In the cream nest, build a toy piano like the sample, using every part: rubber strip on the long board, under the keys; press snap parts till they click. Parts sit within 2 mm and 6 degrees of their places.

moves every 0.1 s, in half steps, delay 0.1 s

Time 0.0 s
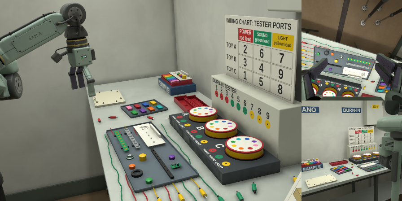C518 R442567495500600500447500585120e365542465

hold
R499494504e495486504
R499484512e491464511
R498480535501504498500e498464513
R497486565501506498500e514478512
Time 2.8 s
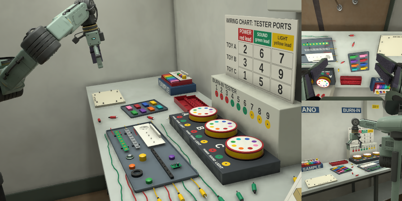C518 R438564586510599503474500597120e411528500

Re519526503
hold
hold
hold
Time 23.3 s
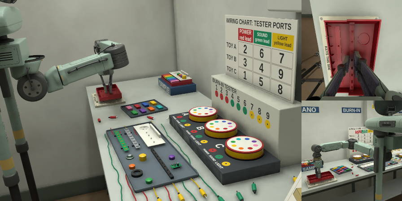C518 R427617671500600500596500526011e458556586

R496506499
R500512500
R500514500
R500516500
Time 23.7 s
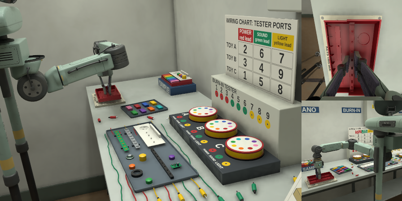C518 R427619671499600500596501526011e458557586

R500512500
hold
hold
R500502500498500499514
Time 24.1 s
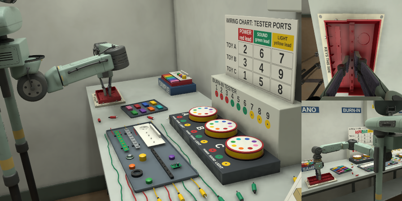C518 R427620671500600500597500526011e458558586

R500500500498500499507
hold
hold
hold
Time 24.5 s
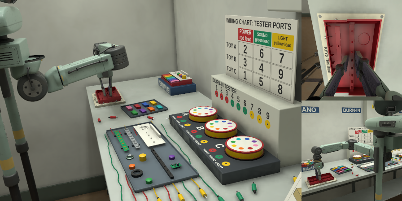C518 R427620671500600500597500526019e458558587

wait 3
R500488500
R500474500
R500462500
R501462498500500500505
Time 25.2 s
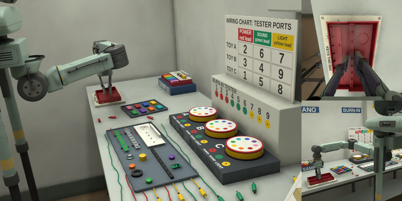C518 R427616671500600500597500526019e457555586

R504474486
R509490468
R517500432
R525500401e537504405
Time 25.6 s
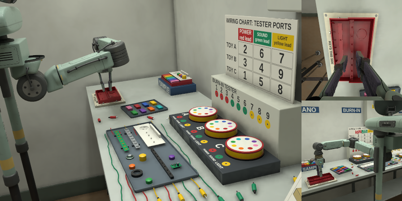C518 R429612661500600500597500526024e460553580

R530500376
R533500368
R533500364
R533500364
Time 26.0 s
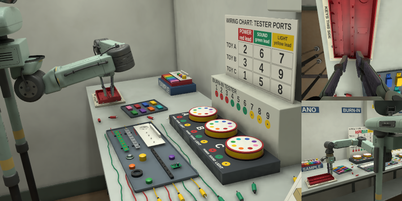C518 R436612634501600501597499526024e467554553

R535500362
R535500362
R535502362e473516350
R535500362e460524348
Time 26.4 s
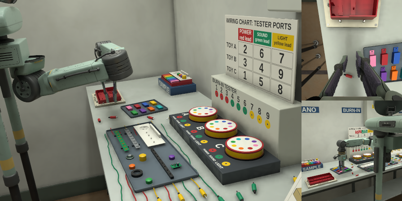C518 R443612606500600501597499526024e464555522

R535500362
R533500364
R535502362
R534500359
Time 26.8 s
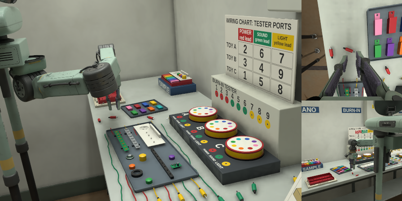C518 R450612582500600501597499526024e450560491

R533500361
R536500360
R535500362e375496409
R535500362e377488428
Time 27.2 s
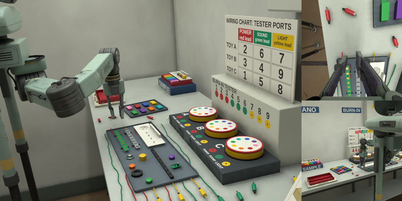C518 R458612549500600501597500526024e426564469

R533500364e386498443
R535500365e401518458
R536500363e404492467
R533500364e412474477
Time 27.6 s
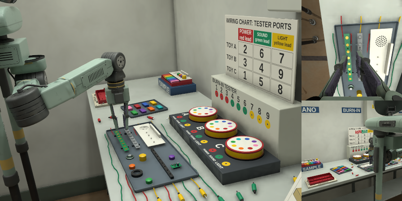C518 R464612525500600501596500526024e404565459

R536500360
R534500366
R530504387
R521508415
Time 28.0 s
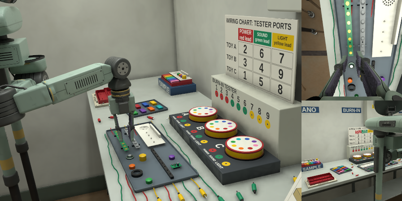C518 R471613496500600501597500526024e391563456

R513516448
R507522476
R503518495
hold
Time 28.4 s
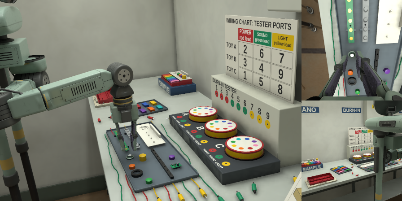C518 R472616491500600500597500526024e390565456

hold
hold
hold
R500510500
R500520500
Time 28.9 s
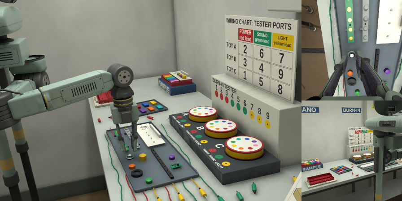C518 R472617491500600500597500526024e390565456

R500526500
R500524500
R500520500
R500512500
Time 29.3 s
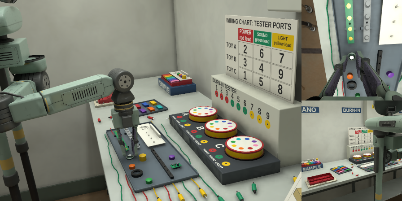C518 R472622491500600500597500526024e390568456

hold
hold
R500500500500500500483
hold
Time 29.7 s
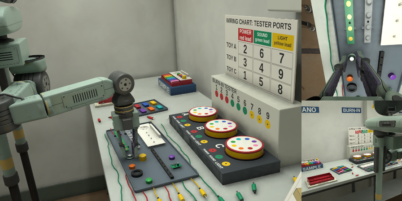C518 R472622491500600500597500526023e390568456

hold
hold
hold
hold
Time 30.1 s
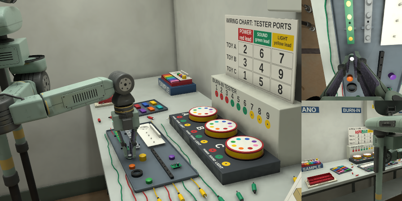C518 R472622491500600500597500526010e390568456

hold
hold
R500484500
R500468500
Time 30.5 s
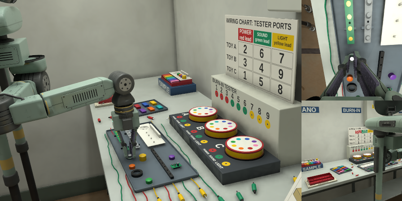C518 R472621491500600500597500526009e390568456

R500454500
R500456500
R500470500
hold
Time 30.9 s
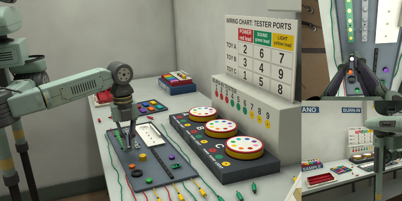C518 R472613491500600500597500526009e390563456

hold
hold
hold
R498494506
R497488519
